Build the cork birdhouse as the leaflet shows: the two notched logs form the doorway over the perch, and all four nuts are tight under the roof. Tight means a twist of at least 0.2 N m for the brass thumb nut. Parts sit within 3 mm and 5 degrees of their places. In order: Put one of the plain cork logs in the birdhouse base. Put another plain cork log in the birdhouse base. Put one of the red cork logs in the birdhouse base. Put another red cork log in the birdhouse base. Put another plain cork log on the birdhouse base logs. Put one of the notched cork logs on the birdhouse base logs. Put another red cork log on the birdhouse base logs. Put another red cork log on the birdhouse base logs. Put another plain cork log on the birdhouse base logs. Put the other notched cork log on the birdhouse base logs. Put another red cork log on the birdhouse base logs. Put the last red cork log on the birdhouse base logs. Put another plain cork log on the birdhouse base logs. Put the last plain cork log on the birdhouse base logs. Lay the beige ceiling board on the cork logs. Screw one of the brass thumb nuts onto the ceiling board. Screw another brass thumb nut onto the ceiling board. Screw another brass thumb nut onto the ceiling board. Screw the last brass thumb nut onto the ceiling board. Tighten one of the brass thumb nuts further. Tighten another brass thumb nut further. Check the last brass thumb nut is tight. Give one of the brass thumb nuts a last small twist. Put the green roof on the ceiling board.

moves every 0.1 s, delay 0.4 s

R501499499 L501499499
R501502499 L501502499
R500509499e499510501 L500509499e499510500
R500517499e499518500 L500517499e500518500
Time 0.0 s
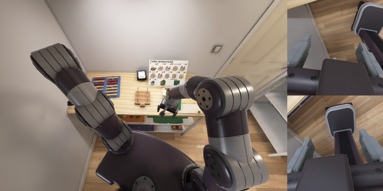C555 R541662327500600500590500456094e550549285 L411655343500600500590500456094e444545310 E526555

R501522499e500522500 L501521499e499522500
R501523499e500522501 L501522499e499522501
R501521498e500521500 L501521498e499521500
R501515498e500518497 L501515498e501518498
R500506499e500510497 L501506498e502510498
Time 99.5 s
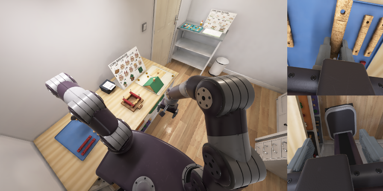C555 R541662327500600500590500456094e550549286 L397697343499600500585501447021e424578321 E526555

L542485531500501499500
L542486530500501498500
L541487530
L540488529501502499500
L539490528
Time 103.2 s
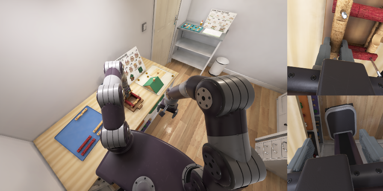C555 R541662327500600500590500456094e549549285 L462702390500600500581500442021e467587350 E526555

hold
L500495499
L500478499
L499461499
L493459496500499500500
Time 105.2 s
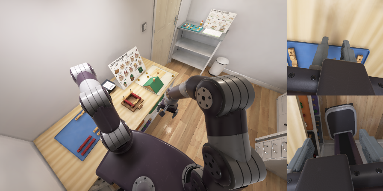C555 R541662327500600500590500456094e549549285 L411694369500600500584500446028e436580336 E526555

L449510479500499501500
L450509480500498501500
L452510482
L455512483
L463513485500499501500
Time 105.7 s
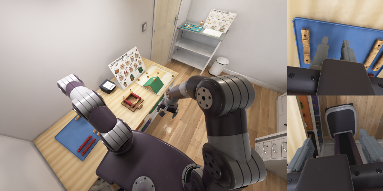C555 R541662327500600500590500456094e550549286 L381702357501600500586499449028e417593327 E526555

L472512488
L484512492
L494511496501499501500
L499506498
L500501499500500501500
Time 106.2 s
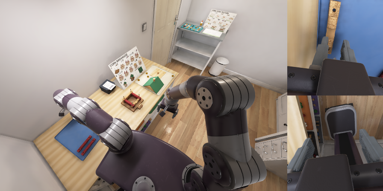C555 R541662327500600500590500456094e550549286 L360708349501600500587499450028e409607321 E526555

hold
hold
L501506500
L501513500
L502516499
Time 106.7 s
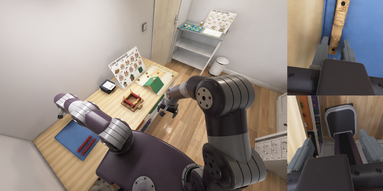C555 R541662327500600500590500456094e550549286 L357712348500600500587500451028e407615319 E526555

L502515499
L501509499
L501503499
L501500499
hold
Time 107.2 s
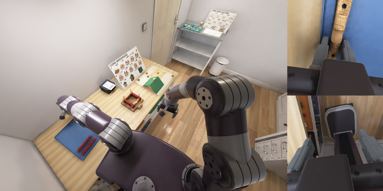C555 R541662327500600500590500456094e550549286 L357718348500600500587500451028e407621319 E526555

hold
L501498498500500500491
hold
L501499499
L502499499500500500497
L502493499
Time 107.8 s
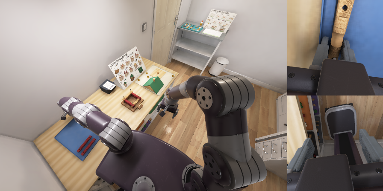C555 R541662327500600500590500456094e550549286 L357720348500600500587500451028e407624319 E526555

L503483499
L508475495
L516470490
L523466486
L527464485
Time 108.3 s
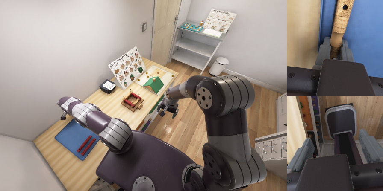C555 R541662327500600500590500456094e550549286 L358718348500600500587500451021e407619319 E526555

L528464485
L526464484
L526464482
L528465481
L529465481
